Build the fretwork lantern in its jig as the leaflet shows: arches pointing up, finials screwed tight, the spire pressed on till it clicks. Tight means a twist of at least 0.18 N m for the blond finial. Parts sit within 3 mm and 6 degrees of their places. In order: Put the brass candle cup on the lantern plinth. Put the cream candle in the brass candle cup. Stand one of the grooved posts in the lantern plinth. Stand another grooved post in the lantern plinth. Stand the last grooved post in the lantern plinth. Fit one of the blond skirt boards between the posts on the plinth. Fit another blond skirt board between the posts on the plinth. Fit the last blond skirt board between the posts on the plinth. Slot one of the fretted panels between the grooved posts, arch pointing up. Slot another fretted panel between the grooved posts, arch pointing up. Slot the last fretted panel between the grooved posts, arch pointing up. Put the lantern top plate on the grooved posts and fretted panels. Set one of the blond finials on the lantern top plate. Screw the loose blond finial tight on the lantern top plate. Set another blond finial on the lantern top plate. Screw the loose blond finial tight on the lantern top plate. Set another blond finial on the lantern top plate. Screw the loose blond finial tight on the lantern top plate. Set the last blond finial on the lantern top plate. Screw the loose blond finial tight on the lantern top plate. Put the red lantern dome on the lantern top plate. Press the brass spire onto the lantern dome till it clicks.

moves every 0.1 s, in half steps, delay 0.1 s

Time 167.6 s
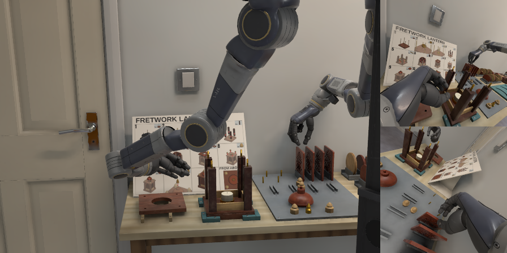C512 R606604670500600500400500495012t515533624i524561626m506560625r490540566l478539560e638556600 L498605592586549513502522402011t515466624i521440626m504440625r488440622l472438609e512558524

hold
hold
R500512497
R498526499
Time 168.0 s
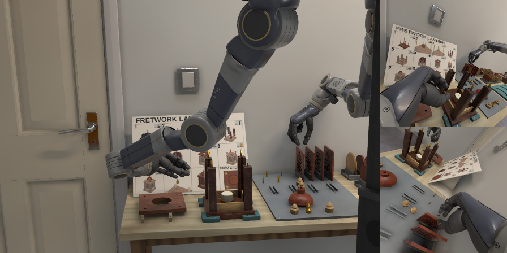C512 R606605670500600500400500495012t515533624i524561626m506560625r490540566l478539560e638557599 L498605592586549513502522402011t515466624i521440626m504440625r488440622l472438609e512558524

R498530496
R500528497
R501526496
R501520496
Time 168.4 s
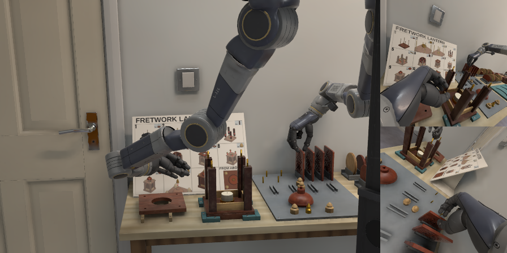C512 R606612670500600500400500495012t515533624i524561626m506560625r490540566l478539560e637557599 L498605592586549513502522402011t515466624i521440626m504440625r488440622l472438609e512558524

R501512496
hold
hold
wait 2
Rt500505500i500494500m500495500
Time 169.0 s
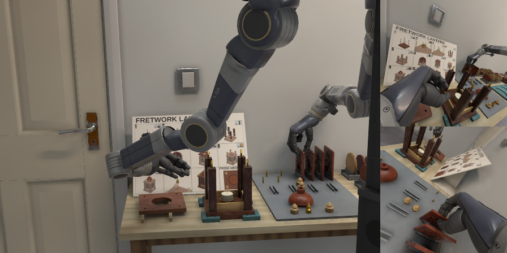C512 R606614670500600500400500495012t515533624i524561626m506560625r490540566l478539560e637557599 L498605592586549513502522402011t515466624i521440626m504440625r488440622l472438609e512558524

hold
Rt500505500i500493499m500495500
Rt500505500i499494499m500495500
Rt500502499i499498499m500499499
